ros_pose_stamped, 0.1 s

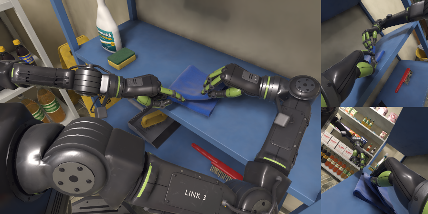R 291 -484 520, 33 64 -69, 33 61 72, 0, tips 16 40 125, 21 53 126, 4 49 126, -13 47 121, -28 49 109. L 288 -356 476, 5 -48 -88, -11 87 -48, 0, tips 33 -78 95, 29 -110 121, 5 -40 64, -10 -38 59, -22 -37 55. Camera -131 -346 938, 67 0 -74, -6 -100 -5
right_pose: {position: {x: 0.2905, y: -0.4838, z: 0.5202}, orientation: {x: 0.226, y: 0.892, z: 0.381, w: 0.091}}
right_gripper: {position: 0.0000}
right_thumb: {thumb_x: 0.0155, thumb_y: 0.0395, thumb_z: 0.1255}
right_index: {index_x: 0.0207, index_y: 0.0531, index_z: 0.1264}
right_middle: {middle_x: 0.0036, middle_y: 0.0490, middle_z: 0.1260}
right_ring: {ring_x: -0.0127, ring_y: 0.0466, ring_z: 0.1215}
right_little: {little_x: -0.0277, little_y: 0.0487, little_z: 0.1093}
left_pose: {position: {x: 0.2876, y: -0.3556, z: 0.4760}, orientation: {x: -0.058, y: 0.967, z: -0.249, w: 0.013}}
left_gripper: {position: 0.0000}
left_thumb: {thumb_x: 0.0325, thumb_y: -0.0776, thumb_z: 0.0947}
left_index: {index_x: 0.0290, index_y: -0.1098, index_z: 0.1211}
left_middle: {middle_x: 0.0051, middle_y: -0.0399, middle_z: 0.0640}
left_ring: {ring_x: -0.0099, ring_y: -0.0375, ring_z: 0.0588}
left_little: {little_x: -0.0216, little_y: -0.0372, little_z: 0.0547}

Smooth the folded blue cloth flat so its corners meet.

right_pose: {position: {x: 0.2912, y: -0.4839, z: 0.5225}, orientation: {x: 0.227, y: 0.892, z: 0.381, w: 0.091}}
right_thumb: {thumb_x: 0.0187, thumb_y: 0.0737, thumb_z: 0.1090}
right_index: {index_x: 0.0196, index_y: 0.0321, index_z: 0.1175}
right_middle: {middle_x: 0.0049, middle_y: 0.0395, middle_z: 0.1213}
right_ring: {ring_x: -0.0127, ring_y: 0.0465, ring_z: 0.1215}
right_little: {little_x: -0.0273, little_y: 0.0488, little_z: 0.1093}
left_pose: {position: {x: 0.2867, y: -0.3688, z: 0.4679}, orientation: {x: -0.059, y: 0.966, z: -0.250, w: 0.014}}
left_thumb: {thumb_x: 0.0324, thumb_y: -0.0776, thumb_z: 0.0947}
left_index: {index_x: 0.0288, index_y: -0.1103, index_z: 0.1209}
left_middle: {middle_x: 0.0051, middle_y: -0.0399, middle_z: 0.0647}
left_ring: {ring_x: -0.0100, ring_y: -0.0376, ring_z: 0.0593}
left_little: {little_x: -0.0221, little_y: -0.0372, little_z: 0.0546}
